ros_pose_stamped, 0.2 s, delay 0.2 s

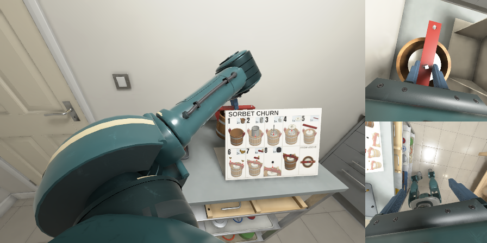R 337 -104 376, 0 0 -100, 0 -100 0, 110. L 614 482 199, 37 -16 -91, -40 -92 0, 32. Base. Head 62 35. Camera 71 78 512, 39 73 -57, 88 -47 0
right_pose: {position: {x: 0.3368, y: -0.1044, z: 0.3760}, orientation: {x: -1.000, y: 0.000, z: 0.000, w: 0.001}}
right_gripper: {position: 0.1100}
left_pose: {position: {x: 0.6139, y: 0.4815, z: 0.1994}, orientation: {x: 0.958, y: -0.199, z: 0.203, w: 0.041}}
left_gripper: {position: 0.0317}
base: {forward: 0.0000, left: 0.0000, turn_left: 0.000}
head: {pan: 1.084, tilt: 0.602}

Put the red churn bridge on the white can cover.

right_pose: {position: {x: 0.3366, y: -0.1044, z: 0.3760}, orientation: {x: -1.000, y: 0.000, z: 0.000, w: 0.001}}
left_pose: {position: {x: 0.6139, y: 0.4815, z: 0.1924}, orientation: {x: 0.958, y: -0.199, z: 0.203, w: 0.042}}
left_gripper: {position: 0.0008}
base: {forward: -0.0002, left: 0.0000, turn_left: 0.000}
